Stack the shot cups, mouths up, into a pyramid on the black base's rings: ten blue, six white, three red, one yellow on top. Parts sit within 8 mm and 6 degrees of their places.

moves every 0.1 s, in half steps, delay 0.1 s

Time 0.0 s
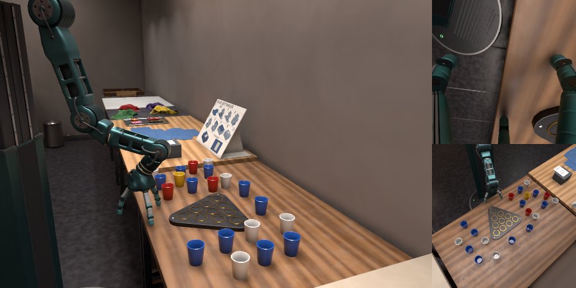C515 R436638518500600500600500500148t500416653i573542653m427542653e393552521

hold
R498498501499490498500t500506500i495497500m505497500
R498496501499474496500t500512500i490494500m510494500
R498494501499464496500t500511500i490494500m510494500
R500492500499460496500t500509500i491495500m509495500
R500488500498460494500t500506500i491495500m509495500
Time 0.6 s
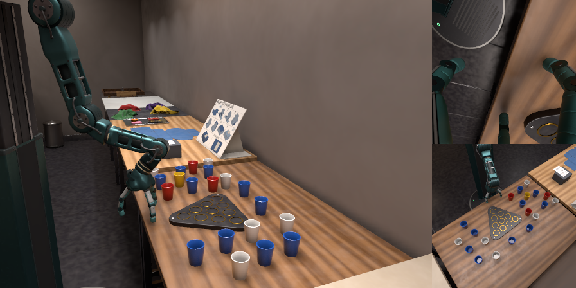C515 R436636518503600500598498521126t500429653i562536653m438536653e390553522

R500486500498460494500t500505500i491495500m509495500
R498482501498460494500t500505500i491495500m509495500
R498480501498460494500t500507500i491495500m509495500
R498478501497460497500t500508500i491495500m509495500
R500476500495460497500t500508500i490494500m510494500
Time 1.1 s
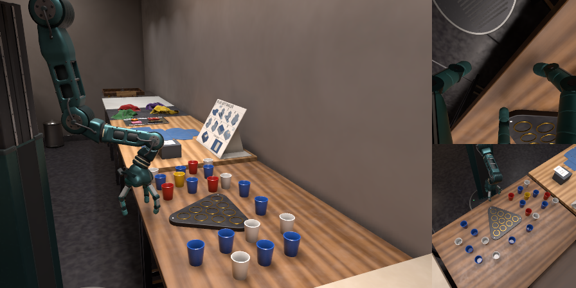C515 R435632518507600500584494554098t500439653i548528653m452528653e383554522

R502476499496460499500t500508500i490494500m510494500
R500476500498460501500t500508500i490494500m510494500
R501474504498460501500t500508500i495497500m505497500
R501474508497460503500t500508500i495497500m505497500
R502476518497460505500t500511500i496498500m504498500
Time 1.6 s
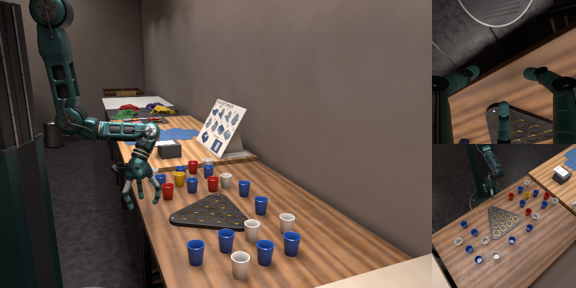C515 R436625519507600500559496581073t500451653i537521653m463521653e378555522

R505476528497460505500t500502499i496497499m504497499
R507476540499460504500t500509498i486492496m514492496
R506478549500460506500t500504500i499500500m501500500
R509478558500460506500t500507500i494497499m506497499
R509480565499460504500t500501501i506504502m494504502
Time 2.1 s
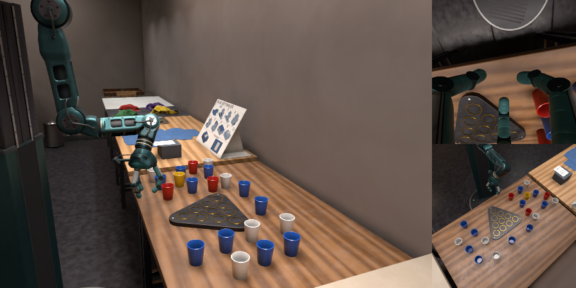C515 R437619529501600500527500596054t500461652i529517652m471517652e379555524

R509484571499460504500
R509488573501460502500i505503501m495503501
R510490577502460499500
R509494577502460499500
R509496579500460500500
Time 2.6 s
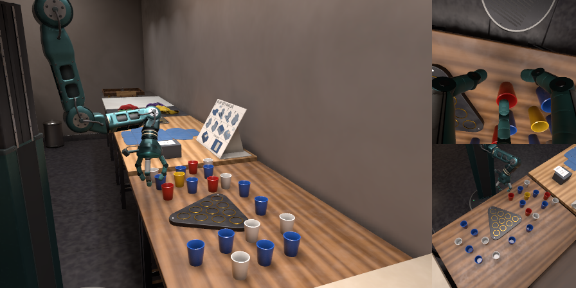C515 R439616548500600500491500600060t500461653i533519653m467519653e383554528

R509498577501460502500
R510498575503460501500
R509500571502460499500
R507500565502460499500
R507500559502460499500
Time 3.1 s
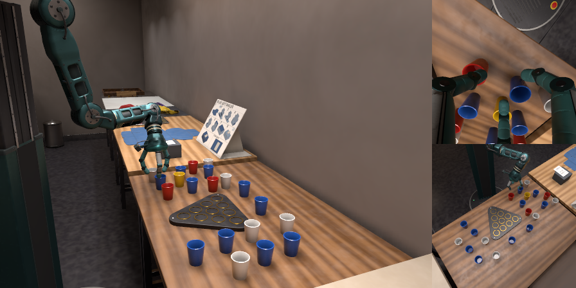C515 R441616567500600500457500590061t500461653i534519653m466519653e388552536

R506500551500458500500
R506500542500460500500
R504500532502460499500
R503500522502460499500
R502500512500470500500
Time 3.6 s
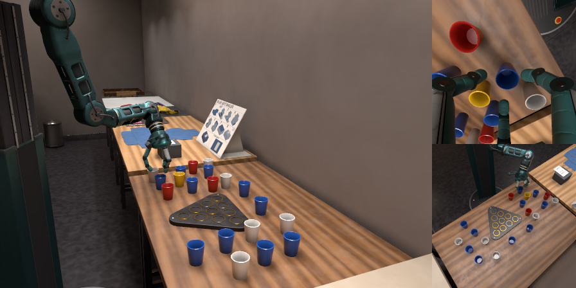C515 R443616577500600500428500569061t500461653i534519653m466519653e388552539

R501498504500486500500
hold
hold
R498504501
R496522508
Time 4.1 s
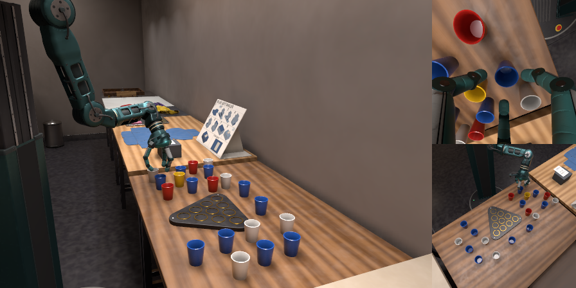C515 R443616578500600500424500564061t500461653i534519653m466519653e387552538

R496540512
R497546511
R500540506
R501532502
R500522500
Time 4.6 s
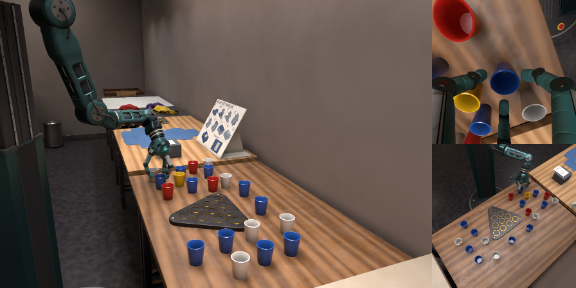C515 R442626580500600500424500564061t500461653i534519653m466519653e389551541

R499510498
R500502500
hold
hold
Rt500505500i495497500m505497500
hold
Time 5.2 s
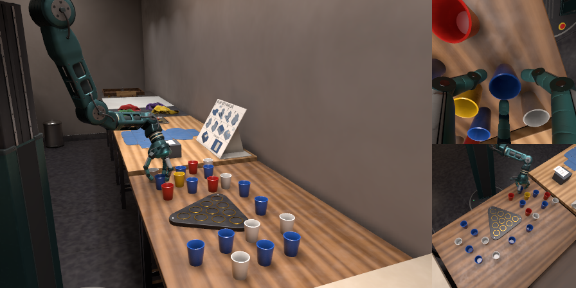C515 R442627580500600500424500565059t500462653i533519653m467519653e389551541

Rt500505500i495497500m505497500
Ri498499500m502499500
Rt500504499i495497499m505497499
Rt500502500i498499500m502499500
Rt500503499i497498499m503498499
Rt500505499i493496498m507496498
Rt500508497i490494496m510494496
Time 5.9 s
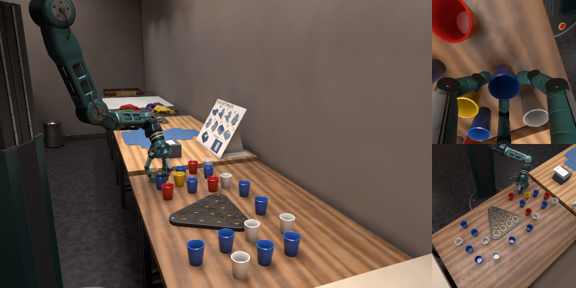C515 R442627580500600500424500565044t500469652i526515652m474515652e389551541

Rt500507498
R500490500
R500470500
R502444493
R506420481
R517418456
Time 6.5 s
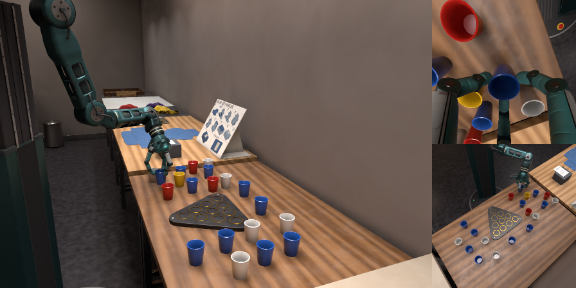C515 R443617578500600500424500564043t500470652i526515652m474515652e388552539

R531436429
R541462407
R547484398500502500500
R548500396
R547510394
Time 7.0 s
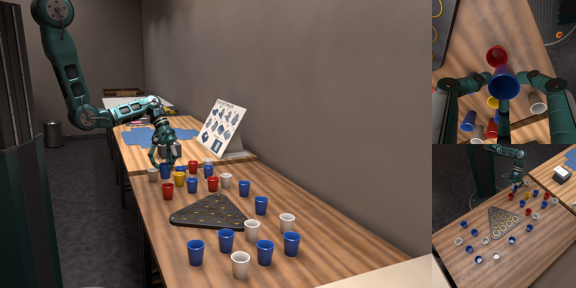C515 R453608556500600501424499565043t500470652i526515652m474515652e385554530

R545516395
R546520396499502498500
R547522398
R547522398497500499500
R545524399497498499500
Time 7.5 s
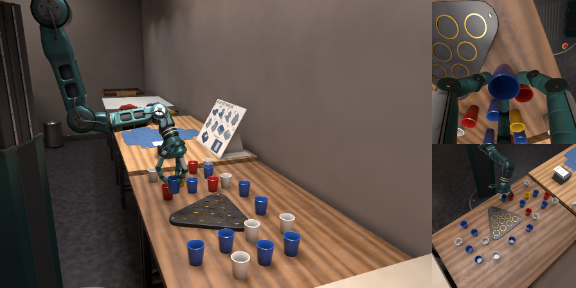C515 R464613530500600501425499566043t500470652i526515652m474515652e387554525

R545526401499496498500
R540528415499496498500
R529526436
R517520463
R508510485
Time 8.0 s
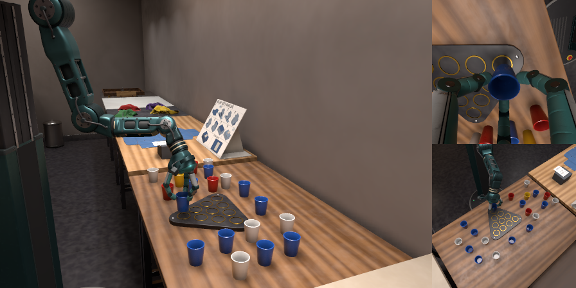C515 R473619510500600501423499564043t500470652i526515652m474515652e394552521

hold
hold
R500500500500498500500
R500500500
hold
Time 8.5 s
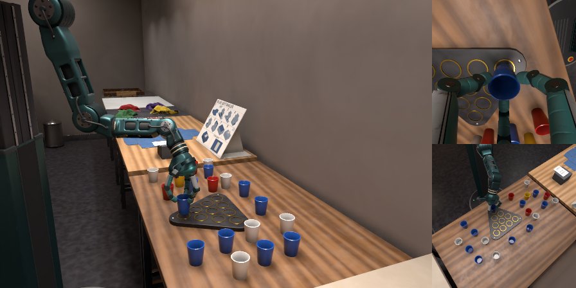C515 R473620510500600500423500563043t500470652i526515652m474515652e394552521

hold
R500512500
R498524501
R498522501
R501514502
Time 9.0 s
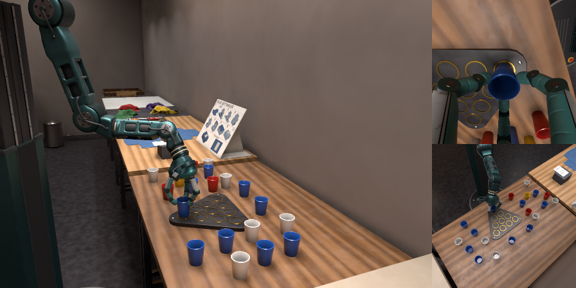C515 R473623510500600500422500563043t500470652i526515652m474515652e395552521

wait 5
Rt500503499i496497499m504498499
Rt500499500i499500500m501500500
Ri501500500m499500500
Rt500498500i501501500m499501500
Rt500498500i502501500m498501500
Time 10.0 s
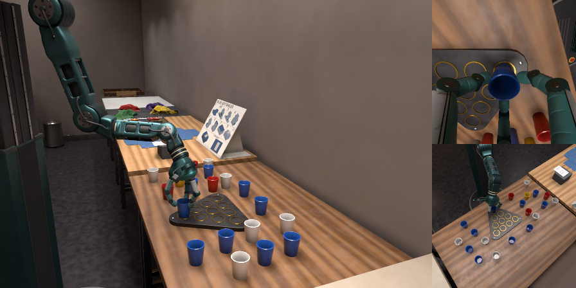C515 R473624510500600500423500563047t500468652i528516652m473516652e395552521

Rt500497500i502501500m498501500
Rt500498500i502501500m498501500
Ri502501500m498501500
R500498500t500499500m498501500
R500494500
R500486500
R500474500
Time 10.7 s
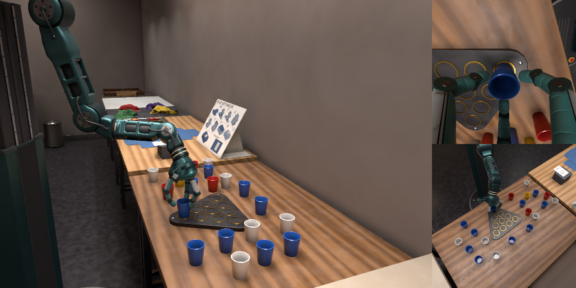C515 R473622510500600500422500563054t500465652i530518652m470518652e395552521

R500452500
R500426500
R500408500
R500400500
R500410500
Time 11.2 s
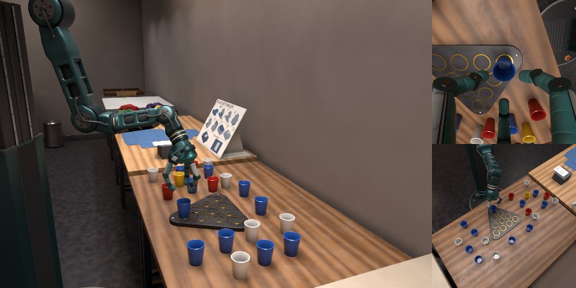C515 R473604510501600500423500563054t500465652i531518652m469518652e393552521

R500430500
R502456499
R502480499
hold
hold
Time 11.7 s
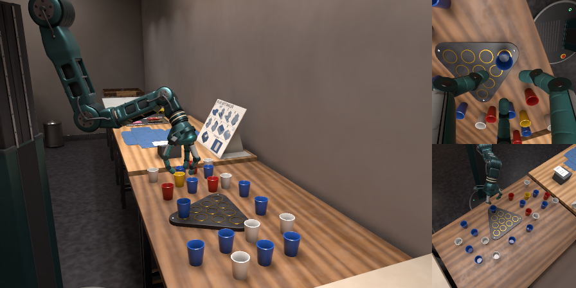C515 R473593510500600500423500563054t500465652i530518652m469518652e395552521

B501500499
B508500495
B520500487
B535499477
B548499467
R511506496 B558498462
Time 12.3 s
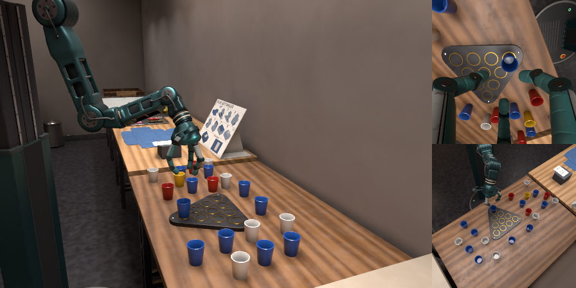C515 R481593505501600500426500567054t500465652i530518652m469518652e408552519

B563498459
B564498458
B560498461
B552498465
B540499472
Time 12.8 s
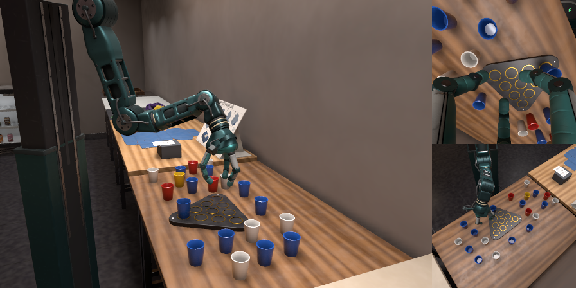C515 R510594484500600500436500577054t500465652i530518652m469518652e438552509

B526499483
R495498504 B512500493
hold
hold
R494496502
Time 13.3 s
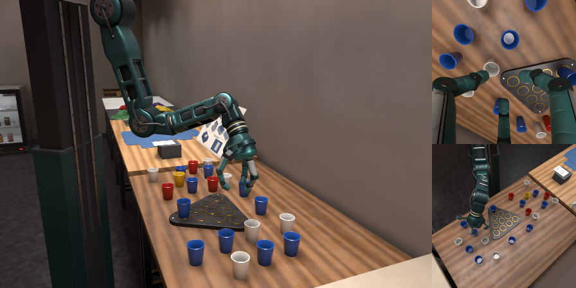C515 R517594477500600500439500579054t500465652i530518652m469518652e444552506

hold
hold
hold
R500508500e500508500
R498520501e500522500
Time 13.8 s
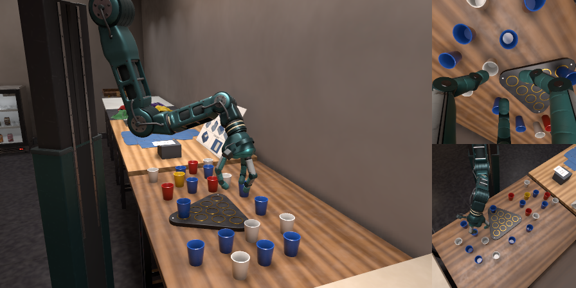C515 R517594477500600500439500579054t500465652i530518652m469518652e444552506

R498536501e500536500
R500550500e498544501
R502556499e498546501
R500552500e498546501
R500546500e498544501
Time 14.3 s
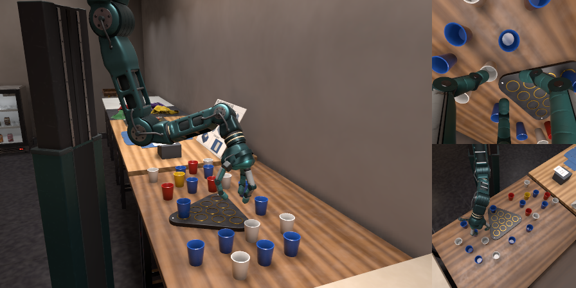C515 R517605477500600500439500579054t500465652i530518652m469518652e444563506

R498542501e500544500
R500542500e500544500
R500542500e500544500
R500542500e500544500
R500536500e502544499
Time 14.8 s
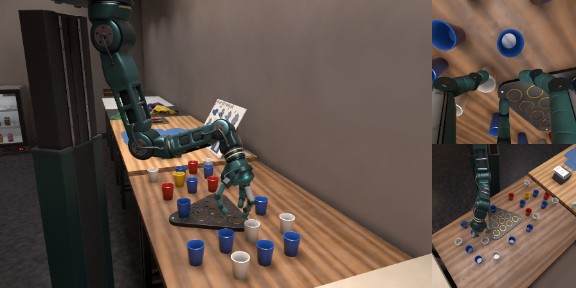C515 R517616477500600500439500579054t500465652i530518652m469518652e444574506

R500522500e502536499
hold
R500500500
hold
hold
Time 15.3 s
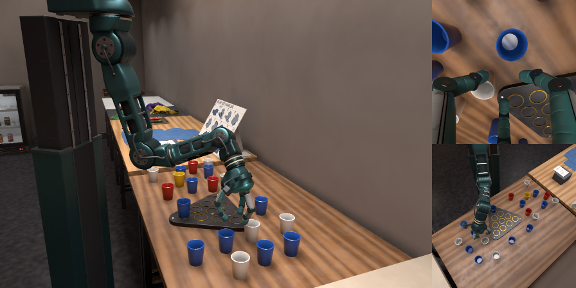C515 R517620477500600500439500579054t500465652i530518652m469518652e444579506

hold
R492500488t500497500i503502500m497502500
R483498474
R471496457500498500500
R464498447
